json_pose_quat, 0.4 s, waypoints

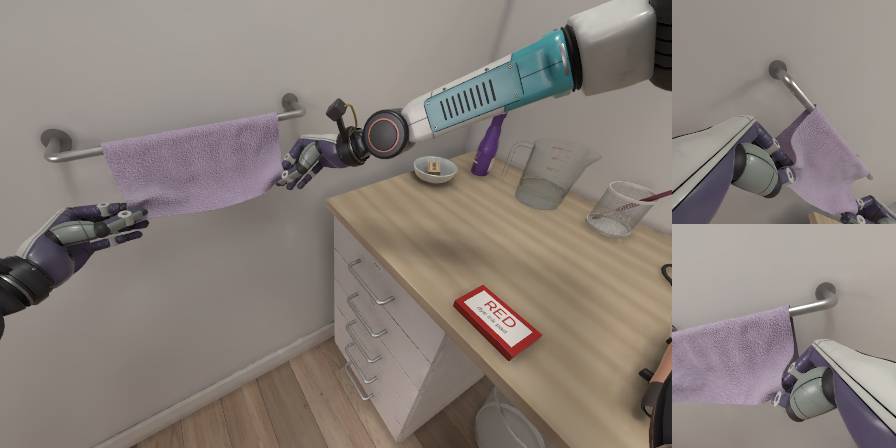R 608 -192 932, 15 78 -60, 98 -18 1, 0, tips 15 42 123, 19 53 120, 5 49 124, -12 48 120, -28 50 106. L 610 47 942, 14 -99 -4, -99 -14 4, 0, tips 14 -42 123, 19 -53 121, 4 -50 124, -12 -48 120, -28 -50 106. Camera 149 -43 1204, 67 -39 -63, -50 -86 0
{"right": {"position": [0.608, -0.192, 0.932], "rotation": [0.281, -0.688, -0.573, -0.345], "gripper": 0.000, "thumb": [0.015, 0.042, 0.123], "index": [0.019, 0.053, 0.120], "middle": [0.005, 0.049, 0.124], "ring": [-0.012, 0.048, 0.120], "little": [-0.028, 0.050, 0.106]}, "left": {"position": [0.610, 0.047, 0.942], "rotation": [0.464, 0.556, -0.461, 0.513], "gripper": 0.000, "thumb": [0.014, -0.042, 0.123], "index": [0.019, -0.053, 0.121], "middle": [0.004, -0.050, 0.124], "ring": [-0.012, -0.048, 0.120], "little": [-0.028, -0.050, 0.106]}}

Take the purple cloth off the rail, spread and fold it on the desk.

{"right": {"position": [0.568, -0.194, 1.015], "rotation": [0.242, -0.700, -0.620, -0.259], "thumb": [0.018, 0.067, 0.110], "index": [0.020, 0.041, 0.116], "middle": [0.005, 0.041, 0.120], "ring": [-0.012, 0.047, 0.120], "little": [-0.028, 0.050, 0.107]}, "left": {"position": [0.569, 0.045, 1.013], "rotation": [0.493, 0.565, -0.480, 0.457], "thumb": [0.018, -0.067, 0.110], "index": [0.020, -0.041, 0.116], "middle": [0.005, -0.041, 0.119], "little": [-0.028, -0.050, 0.107]}}
